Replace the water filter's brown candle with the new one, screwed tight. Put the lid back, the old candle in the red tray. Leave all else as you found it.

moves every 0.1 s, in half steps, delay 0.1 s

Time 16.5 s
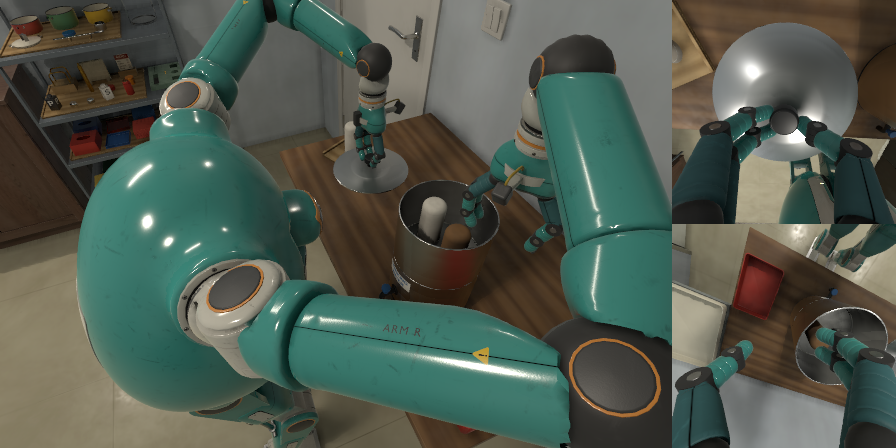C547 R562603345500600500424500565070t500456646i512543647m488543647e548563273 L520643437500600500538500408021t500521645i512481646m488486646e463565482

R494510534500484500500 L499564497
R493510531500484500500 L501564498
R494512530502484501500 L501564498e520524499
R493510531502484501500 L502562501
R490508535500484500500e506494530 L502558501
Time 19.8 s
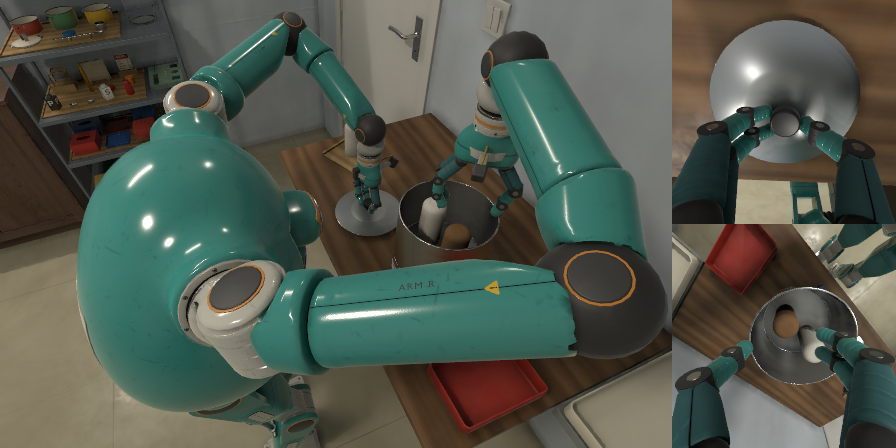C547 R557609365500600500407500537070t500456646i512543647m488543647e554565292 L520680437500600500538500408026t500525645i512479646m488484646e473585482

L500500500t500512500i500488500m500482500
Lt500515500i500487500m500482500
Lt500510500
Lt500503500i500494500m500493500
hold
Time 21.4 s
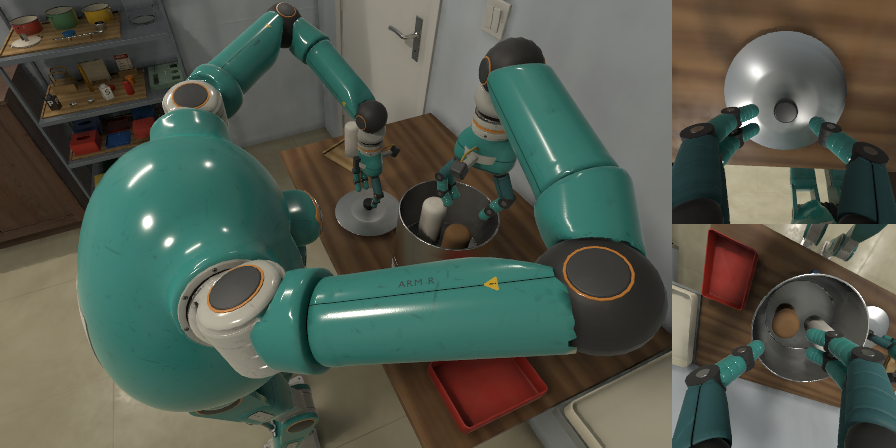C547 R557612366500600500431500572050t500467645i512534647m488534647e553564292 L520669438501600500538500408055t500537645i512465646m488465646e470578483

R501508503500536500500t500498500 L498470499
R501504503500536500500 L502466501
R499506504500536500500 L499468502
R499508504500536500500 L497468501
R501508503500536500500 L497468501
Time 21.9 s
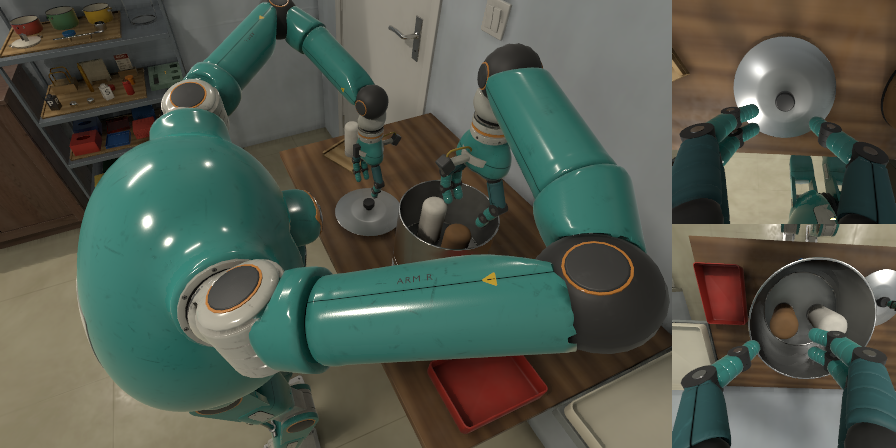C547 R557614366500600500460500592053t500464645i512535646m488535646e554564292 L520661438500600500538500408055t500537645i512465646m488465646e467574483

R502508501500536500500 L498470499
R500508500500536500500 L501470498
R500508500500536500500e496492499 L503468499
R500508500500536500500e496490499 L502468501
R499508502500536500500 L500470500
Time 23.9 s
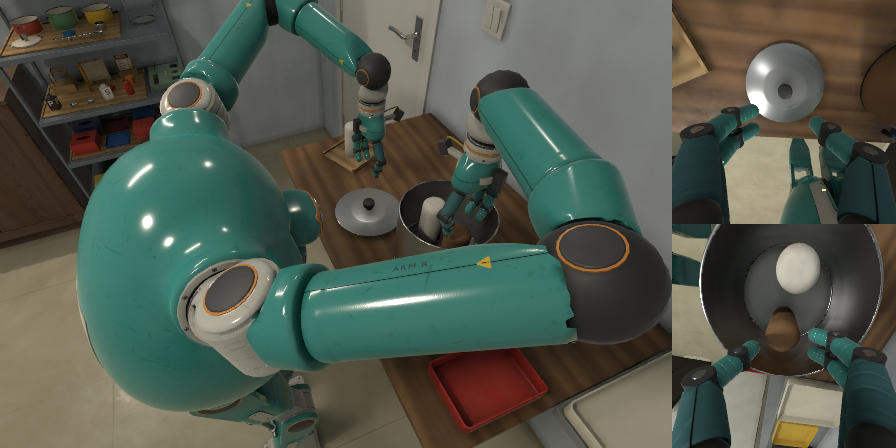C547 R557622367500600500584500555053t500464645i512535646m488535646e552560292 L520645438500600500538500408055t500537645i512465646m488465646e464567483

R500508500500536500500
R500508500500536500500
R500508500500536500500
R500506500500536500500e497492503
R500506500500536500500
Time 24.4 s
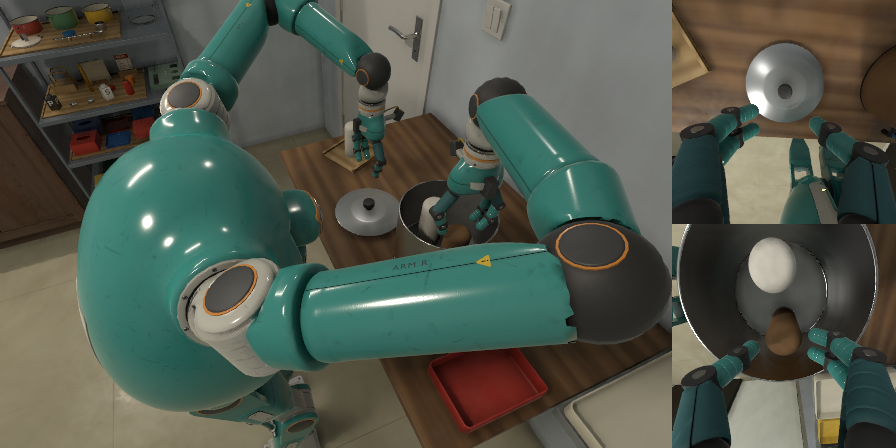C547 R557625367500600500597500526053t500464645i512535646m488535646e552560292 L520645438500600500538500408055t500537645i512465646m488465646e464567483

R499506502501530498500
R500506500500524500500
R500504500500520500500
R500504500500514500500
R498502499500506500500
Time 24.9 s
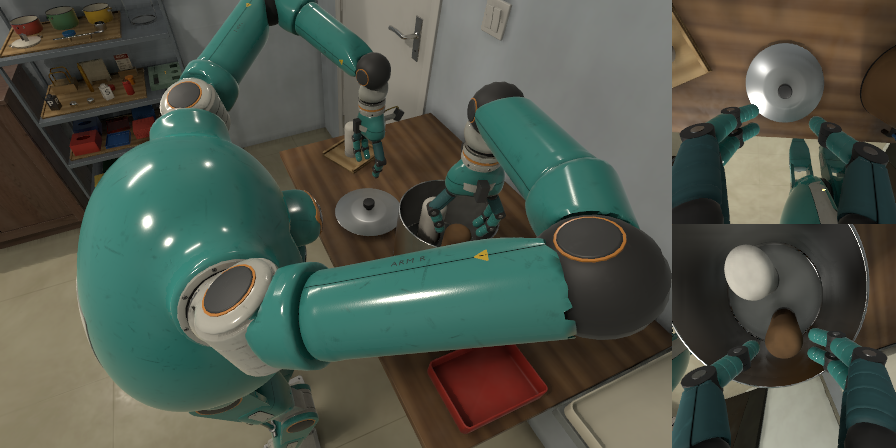C547 R557626367500600500600500499053t500464645i512535646m488535646e552559293 L520645438500600500538500408055t500537645i512465646m488465646e464567483

hold
hold
hold
R500502500500488500500t500502500i500498500m500498500
R500502500500478500500t500507499i500495499m500495499
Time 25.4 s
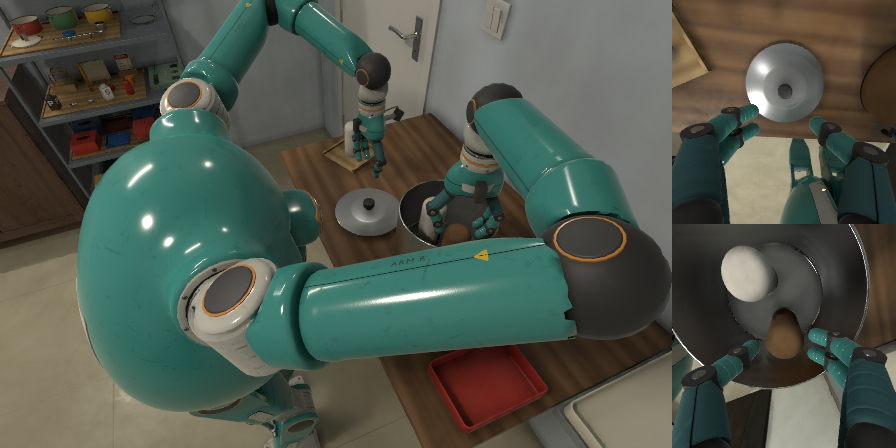C547 R557627367500600500600500500053t500464645i512535646m488535646e552559293 L520645438500600500538500408055t500537645i512465646m488465646e464567483

R500504500500474500500t500503500i500498500m500498500
R501506498500476500500t500499500i500500501m500500501
R501506498500482500500i500502501m500502501
R500506500
R500506500500498500500
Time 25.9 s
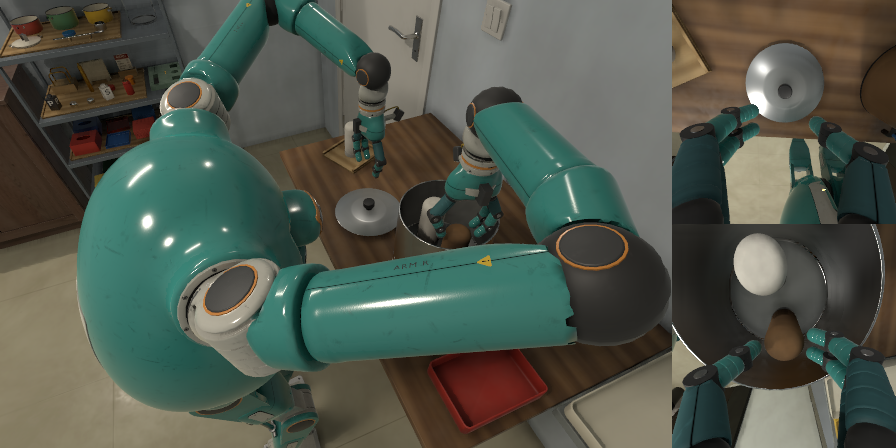C547 R557628366500600500598500518051t500466645i512533647m488533647e553561292 L520645438500600500538500408055t500537645i512465646m488465646e464567483

R502506501
hold
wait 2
Rt500505501i500494500m500494500
hold
hold
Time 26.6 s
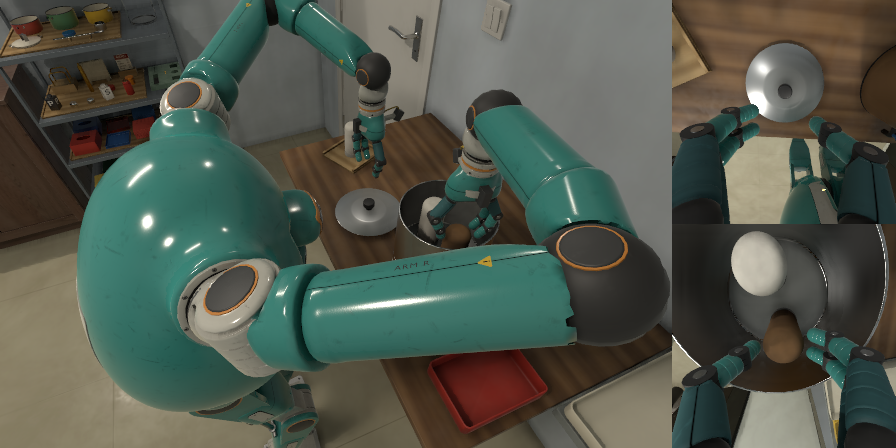C547 R557629366500600500598500518050t500466645i512533647m488533647e553561292 L520645438500600500538500408055t500537645i512465646m488465646e464567483

Rt500506500i500494500m500494500
Rt500501500i500494500m500494500
R500500500i500494500m500494500
Rt500507498i500495499m500495499
Rt500522493i500487495m500486495
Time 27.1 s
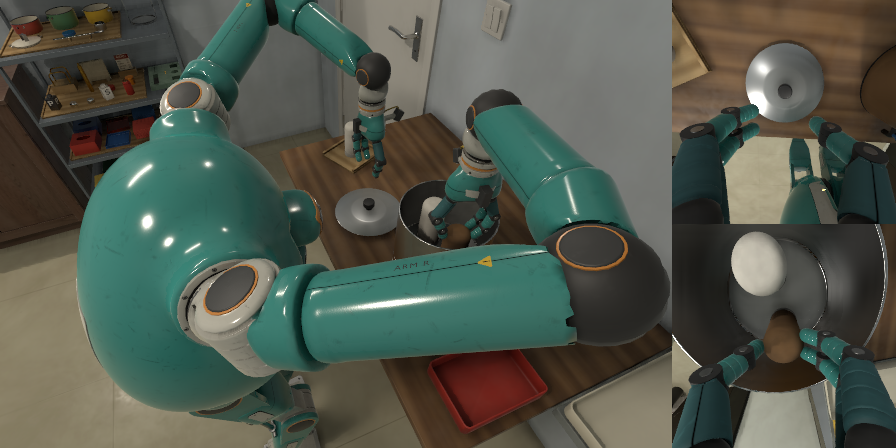C547 R557629366500600500598500518037t500470646i512524647m488525647e553561292 L520645438500600500538500408055t500537645i512465646m488465646e464567483

Rt500533486i500478491m500477491
Rt500535484i500475490m500474490
Rt500534484i500474490m500473489
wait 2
R500500500500494500500
R502500501500488500500
R502500501500482500500e498496499
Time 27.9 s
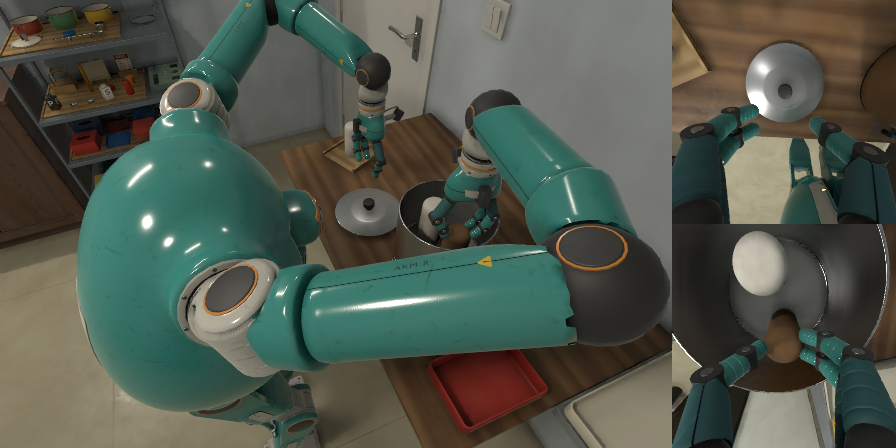C547 R557629366501600500598500520033t500474645i512524646m488524647e553562292 L520645438500600500538500408055t500537645i512465646m488465646e464567483

R500500500500478500500
R500500500500476500500
R500500500499474502500
R500500500499472502500
R500500500500474500500
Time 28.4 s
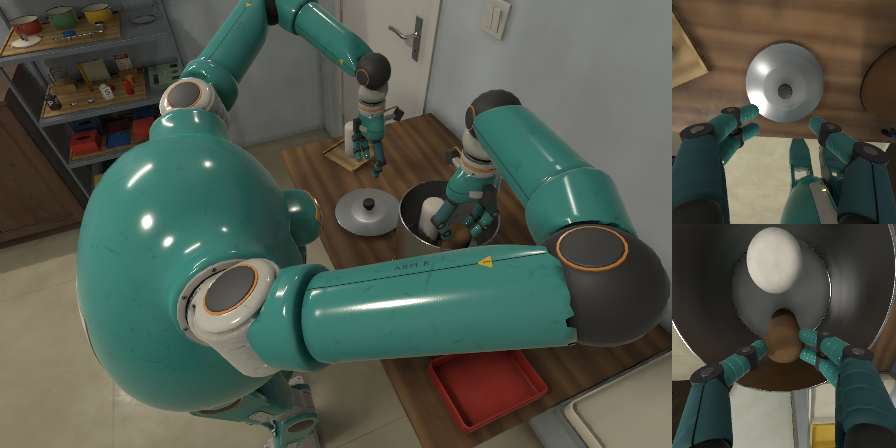C547 R557629366500600500593500538033t500474645i512524646m488524647e553562292 L520645438500600500538500408055t500537645i512465646m488465646e464567483

R500500500500484500500
hold
hold
R502500501499486502500
R502500501500474500500
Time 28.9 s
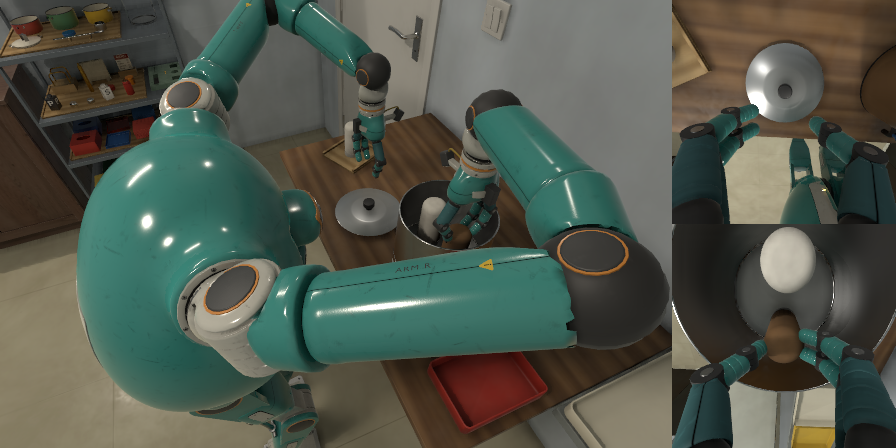C547 R557629366501600500587500549033t500474645i512524646m488524647e553563292 L520645438500600500538500408055t500537645i512465646m488465646e464567483

R500500500500462500500
R500498500500452500500
R502500501499442502500e502504501
R502500501499436502500
R501500503500436500500
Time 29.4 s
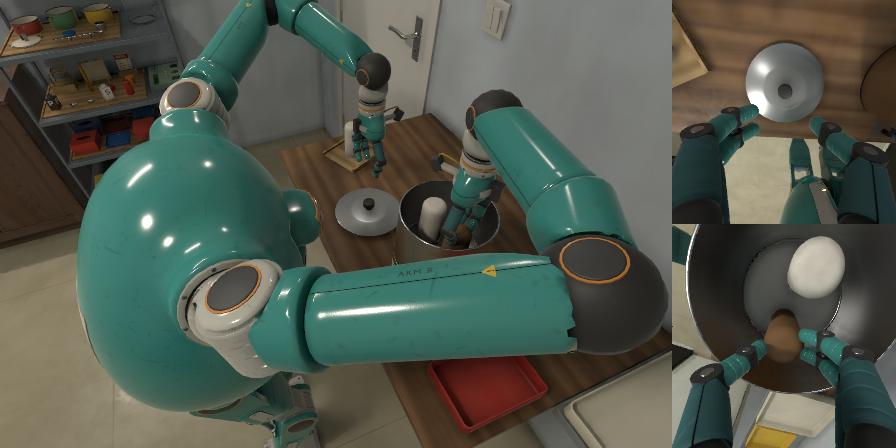C547 R557629366500600500558500582033t500474645i512524646m488524647e554564292 L520645438500600500538500408055t500537645i512465646m488465646e464567483

R501500503500436500500
R499502502500434500500
R499502502500434500500
R499502502500440500500e501504503
R501502503500446500500
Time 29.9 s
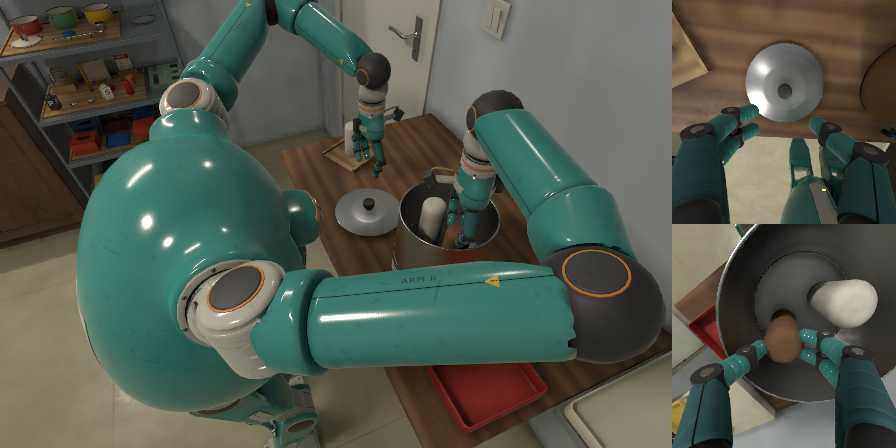C547 R557629366500600501500499600033t500474645i512523646m488524647e555567291 L520645437500600500538500408055t500537645i512465646m488465646e464567483

R501502503500452500500
R501502503498460499500
R501502503498478499500
hold
R501502503500500500500
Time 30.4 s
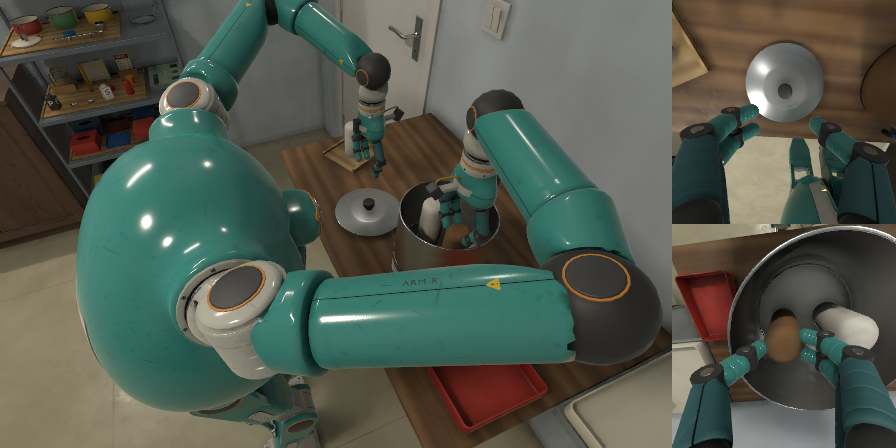C547 R557629366500600500467500594033t500474645i512523646m488524647e555568292 L520645437500600500538500408055t500537645i512465646m488465646e464567482

R501502503500500500500
hold
R501502503500498500500
R501502503500488500500
R501502504500474500500
R501502504500456500500
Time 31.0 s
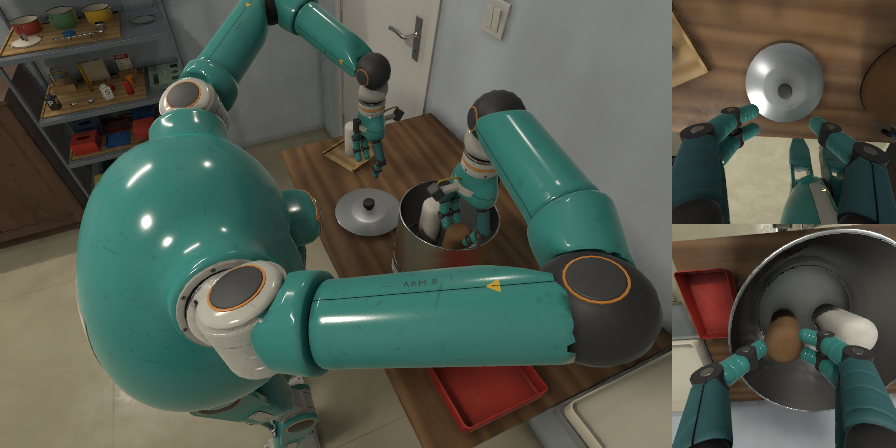C547 R557629366500600500462499593033t500474645i512524646m488524647e555569291 L520645437500600500538500408055t500537645i512465646m488465646e464567482

R499502504500440500500e501502503
R499502504501430498500
R499502504501424498500
R499502504500422500500
R499502504500420500500
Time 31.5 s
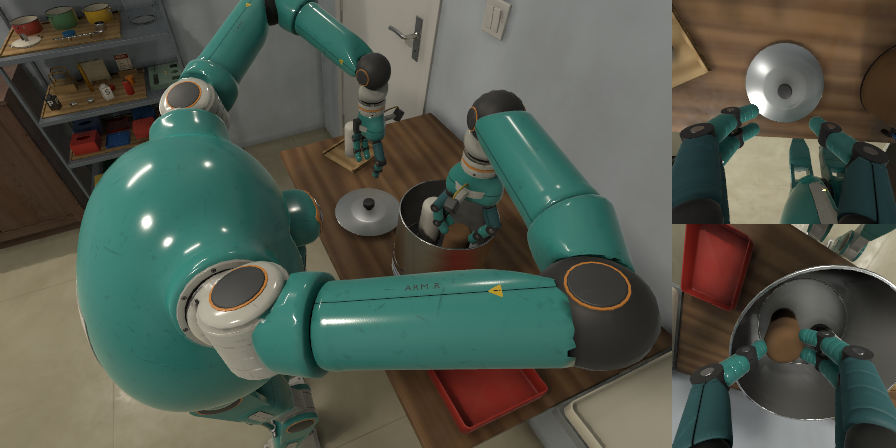C547 R557628366500600500414500552033t500474645i512523646m488524647e556571291 L520645437500600500538500408055t500537645i512465646m488465646e464567482

R499500504500420500500e503506503
R499500504500422500500
R497500503500424500500
R497500503501426498500t500533486i500474489
R497500503501434498500
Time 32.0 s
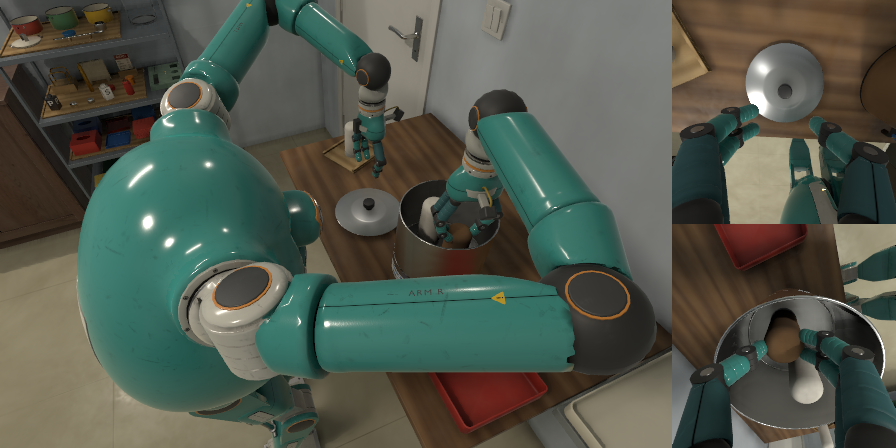C547 R557628366500600500402500481033t500474645i512524646m488524647e557574292 L520645438500600500538500408055t500537645i512465646m488465646e464567483

R499500504500444500500e499502502
R499500504500456500500
R497500503500466500500
R497500503500480500500
hold
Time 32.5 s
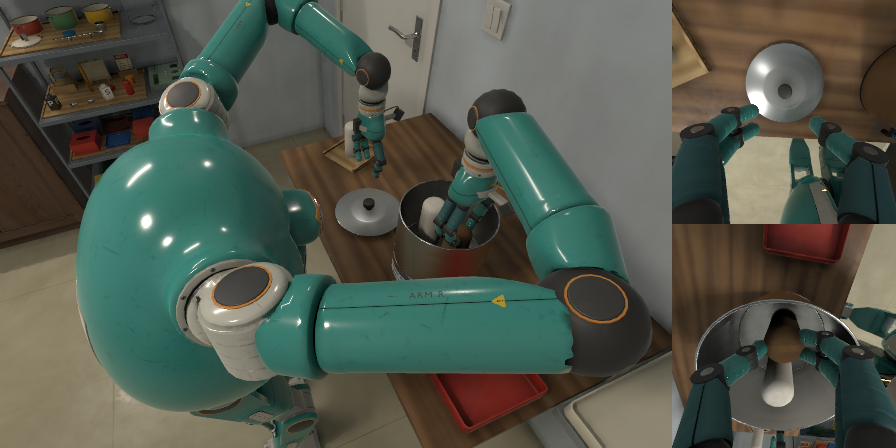C547 R557628366500600499419500441033t500474645i512524646m488524647e557575292 L520645437500600500538500408055t500537645i512465646m488465646e464567482

hold
Rt500525491i500480493m500479493
Rt500509498i500493498m500493498
Rt500499500i500501500m500501500
Rt500498500i500502500m500502500
Rt500497500i500503500m500503500
Rt500497500i500504500m500504500
Rt500497500
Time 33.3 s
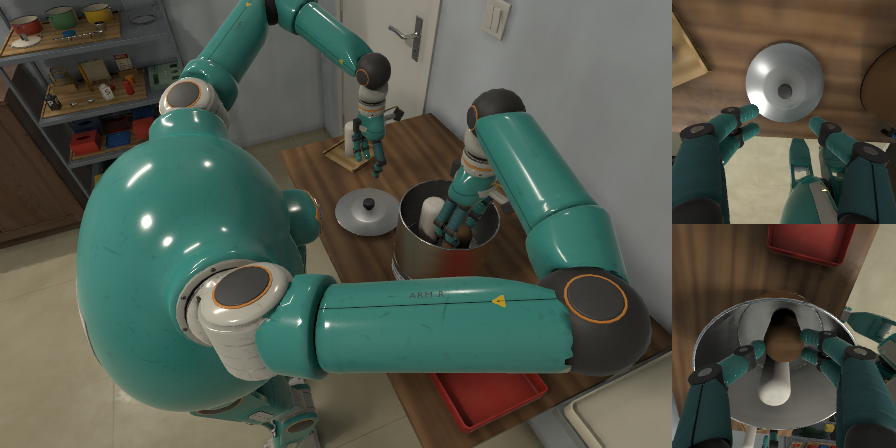C547 R557628366500600500420500440039t500470645i512526647m488527647e557575292 L520645438500600500538500408055t500537645i512465646m488465646e464567482

hold
R500500500500502500500t500498500i500505500m500504500
R500498500500514500500t500498500i500504500
R500498500500528500500
R500498500500544500500
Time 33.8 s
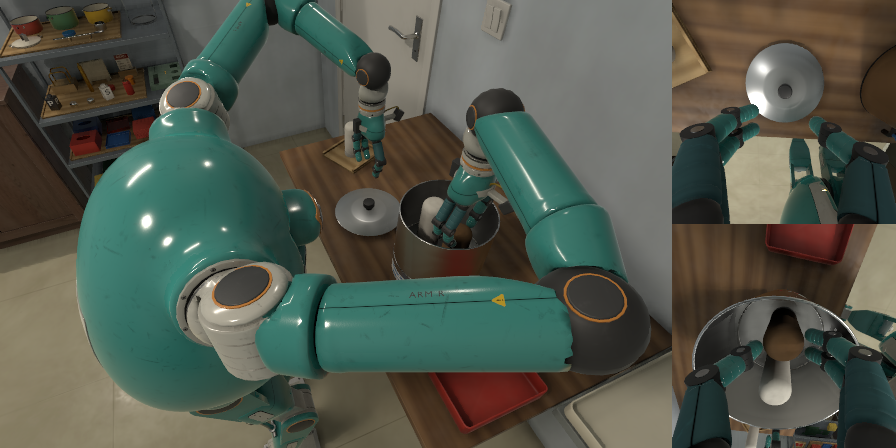C547 R557628367500600500416500446048t500467645i512532647m488532647e557575292 L520645438500600500538500408055t500537645i512465646m488465646e464567482

R500496500500558500500
R502496501500574500500e496484499
R502496501500586500500
R500498500500592500500
R500498500500594500500
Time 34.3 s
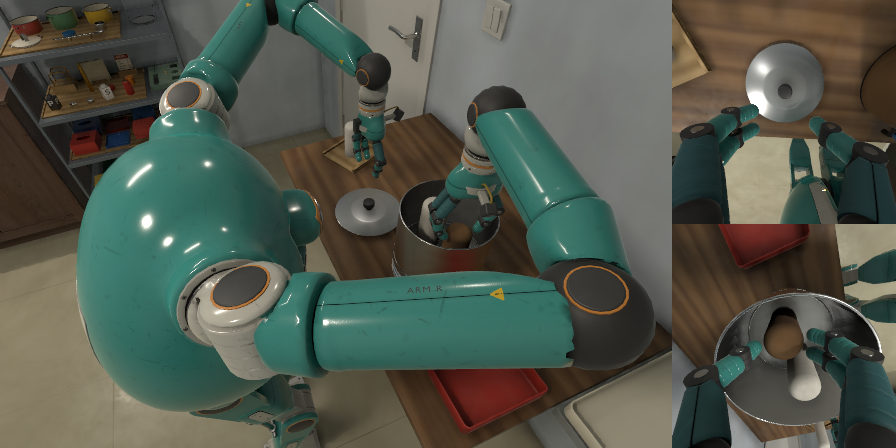C547 R557627367500600500400500510049t500466645i512533647m488533647e556572292 L520645438500600500538500408055t500537645i512465646m488465646e464567482

R500500500500594500500e496484499
R500500500500594500500
R500500500500592500500
R500498500500592500500e494484498
R498500499500594500500
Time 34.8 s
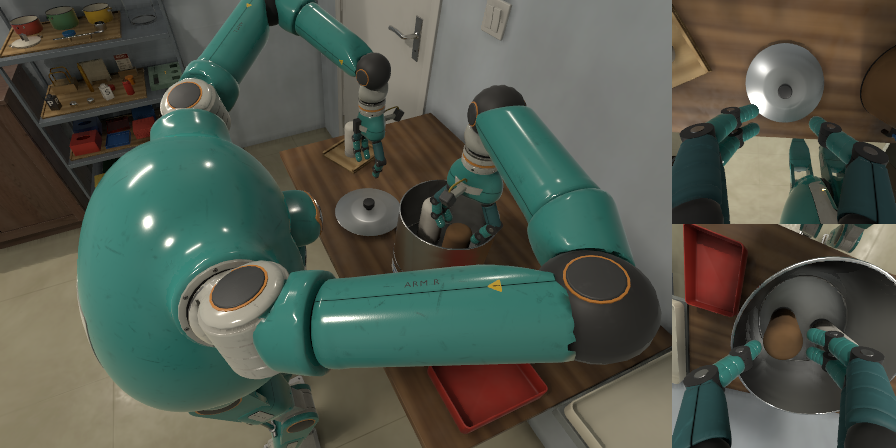C547 R557627367500600500445500583049t500466645i512533647m488533647e555568292 L520645438500600500538500408055t500537645i512465646m488465646e464567483

R500500500500594500500
R500500500500594500500
R500500500500594500500e494484498
R500502500500592500500
R500504500500592500500
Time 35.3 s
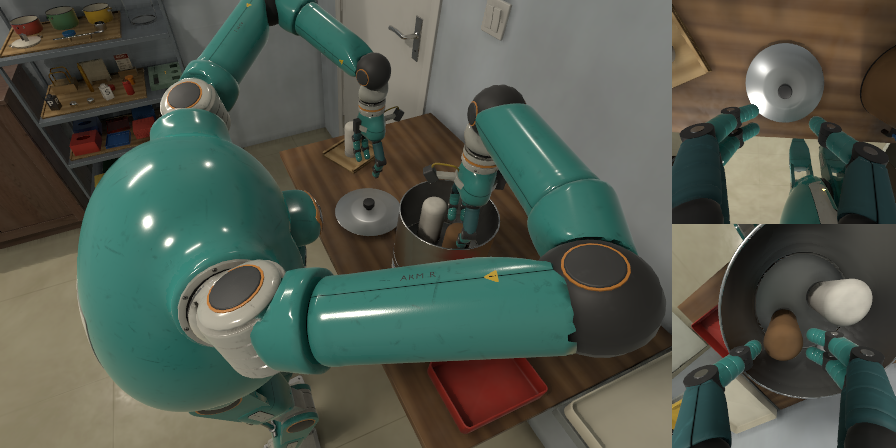C547 R557627367500600500530500595049t500466645i512533647m488533647e554564292 L520646438500600500538500408055t500537645i512465646m488465646e464567483

R500504500500594500500e494486500
R501504498500592500500
R500502500501580498500
R501506498500566500500
R501506498500550500500
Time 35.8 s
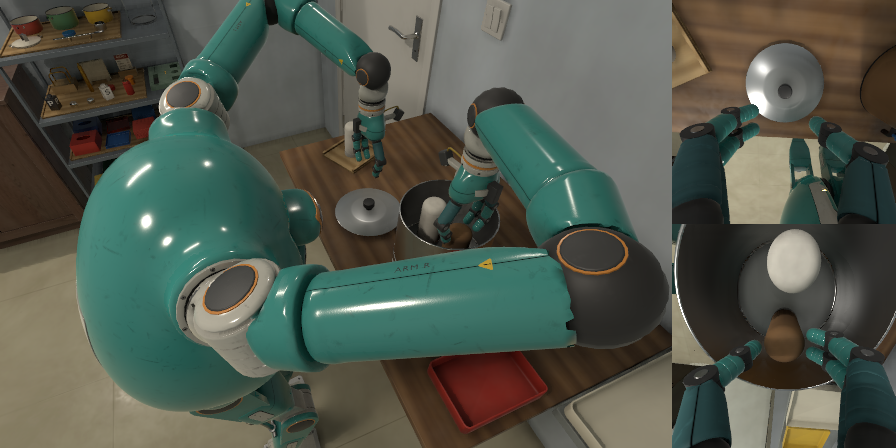C547 R557628367500600500590500543049t500466645i512533647m488533647e553562292 L520646438500600500538500408055t500537645i512465646m488465646e464567482

R501506498500536500500e497492501
R500504500500518500500
hold
hold
hold
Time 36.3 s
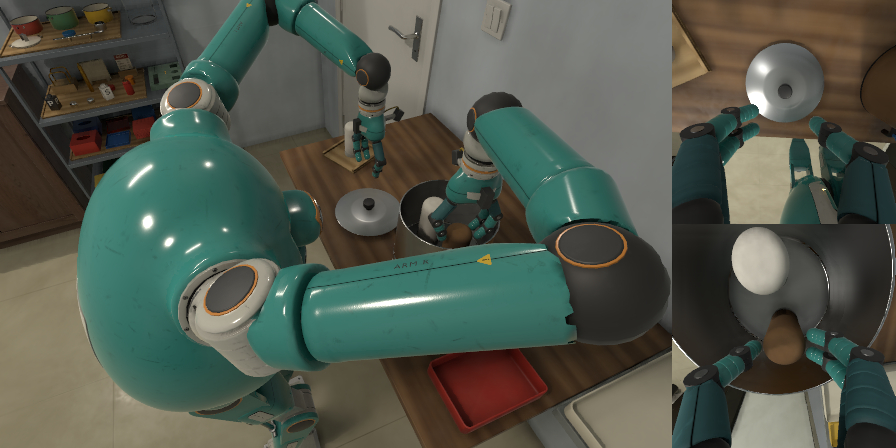C547 R557629366500600500598500522049t500466645i512533647m488533647e553561292 L520645438500600500538500408055t500537645i512465646m488465646e464567483

Rt500504500i500496500m500496500
Rt500505500i500495500m500495500
Ri500495500m500495500
Rt500505500i500495500m500495500
Rt500501500i500499500m500499500
Rt500513497i500490498m500490498
Rt500525491i500480494m500480494
Rt500534485i500473490m500473490
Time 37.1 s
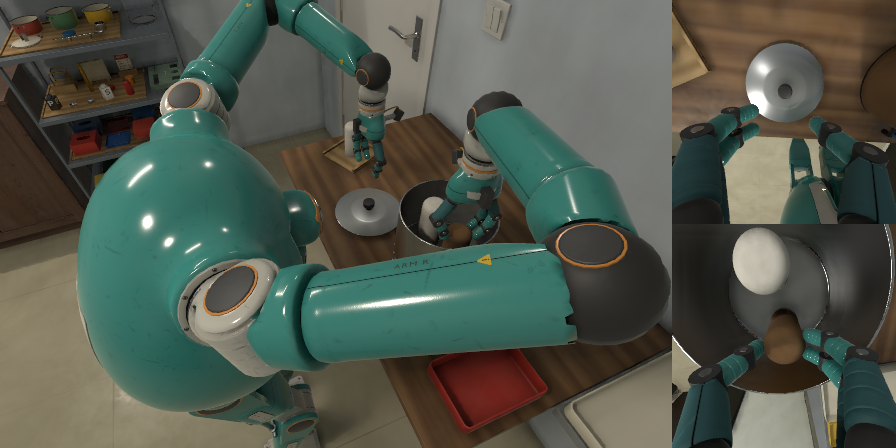C547 R557629366500600500598500522039t500471645i512528647m488528647e553561292 L520645438500600500538500408055t500537645i512465646m488465646e464567483

hold
Rt500533485i500473490m500473490
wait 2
R502500501500490500500
R501502503500478500500
R499502502500466500500
R499500502500456500500
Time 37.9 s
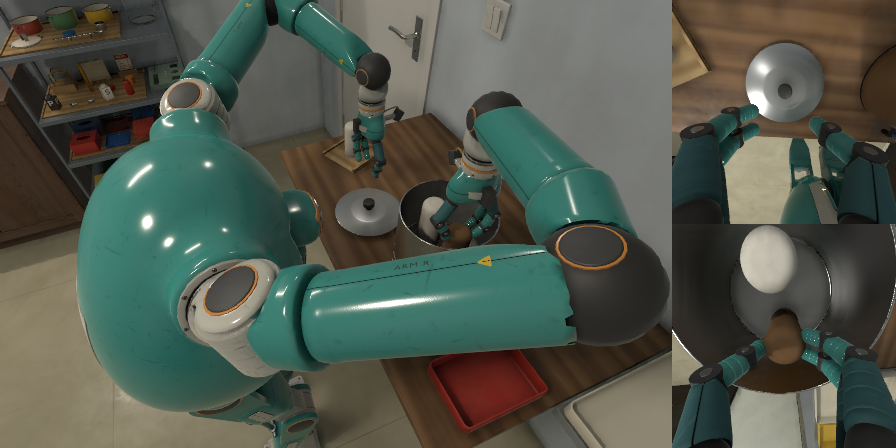C547 R557629366500600500593500537036t500473645i512526646m488526646e553562292 L520645437500600500538500408055t500537645i512465646m488465646e464567483

R499500502500442500500
R499500502500432500500e503508499
R499500502500428500500
R499500502500430500500
R499500502500438500500
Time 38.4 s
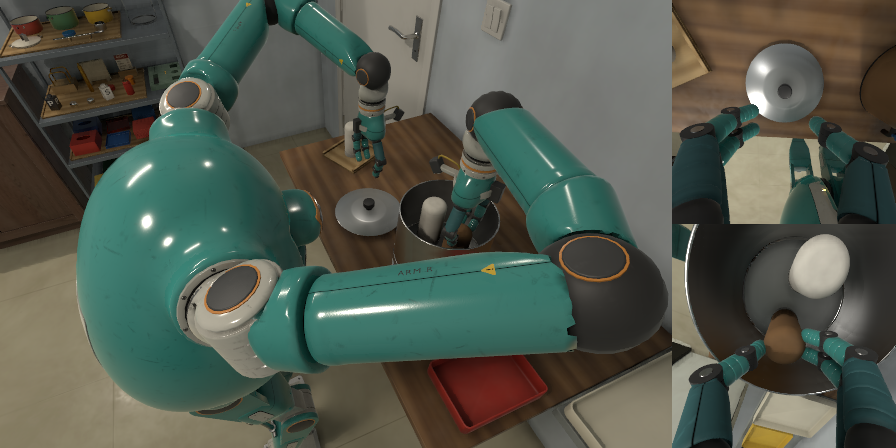C547 R557629366500600500555500584036t500473645i512526646m488526646e554565292 L520645437500600500538500408055t500537645i512465646m488465646e464567482

R499500502500448500500
R499500504500462500500e500498500
R499500504500474500500
R499500504500486500500
hold
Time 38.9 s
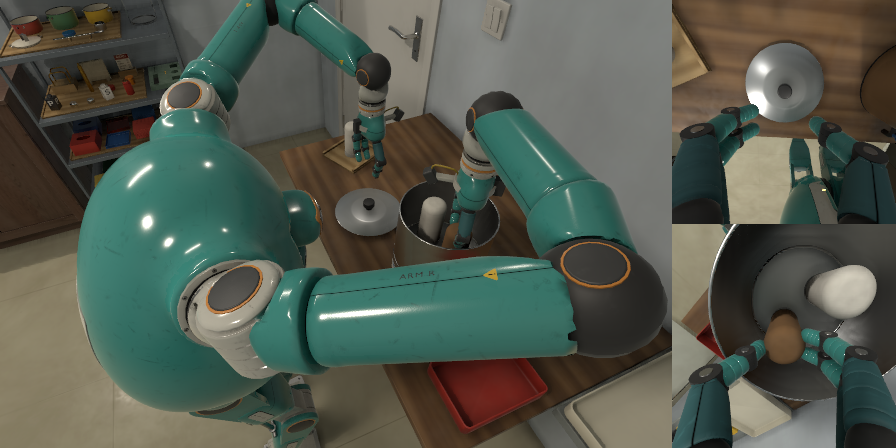C547 R557629366501600500526500597036t500473645i512526646m488526646e554565292 L520645437500600500538500408055t500537645i512465646m488465646e464567483

hold
R499500504502488501500
R499500504502474501500
R499500502500462500500
R499500502500450500500
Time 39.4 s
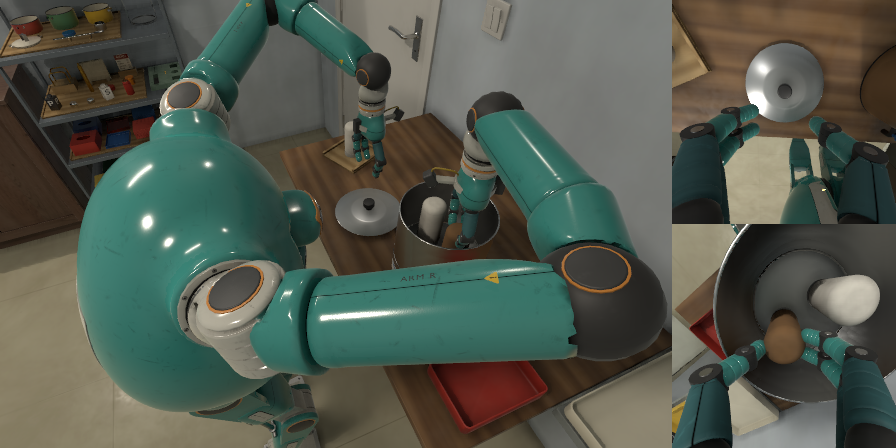C547 R557629366500600500507500600036t500473645i512526646m488526646e555566292 L520645437500600500538500408055t500537645i512465646m488465646e464567483

R499500502500434500500
R499500502500422500500
R499498504500418500500e503506503
R499498504500416500500
R497498501500416500500
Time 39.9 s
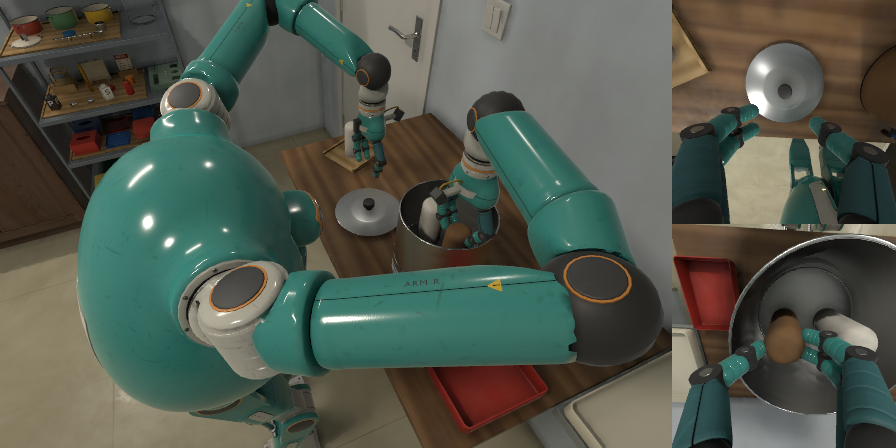C547 R557629366500600500440500580036t500473645i512526646m488526646e556569292 L520646437500600500538500408055t500537645i512465646m488465646e464567483

R497498501500418500500
R497498501500418500500e501506503
R497498501500418500500
R497498501500428500500
R499498502500440500500
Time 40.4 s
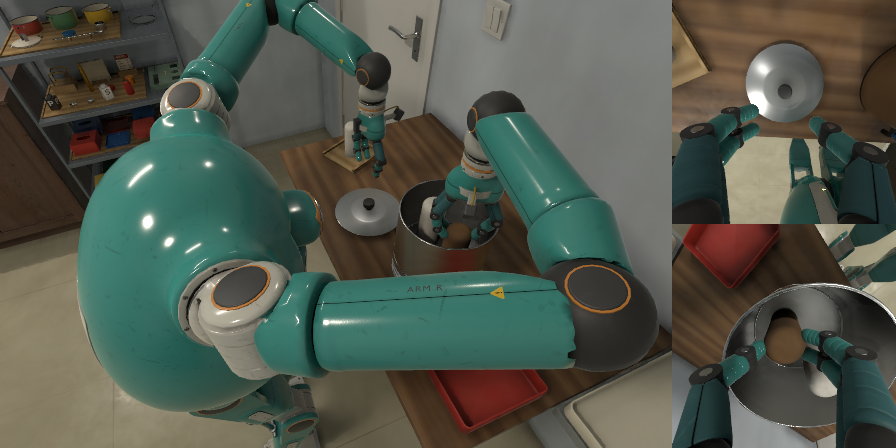C547 R557629366500600500402500517036t500473645i512526646m488526646e556572292 L520645438500600500538500408055t500537645i512465646m488465646e464567483

R499496502500454500500
R497496501500468500500
R497496501500484500500
hold
hold
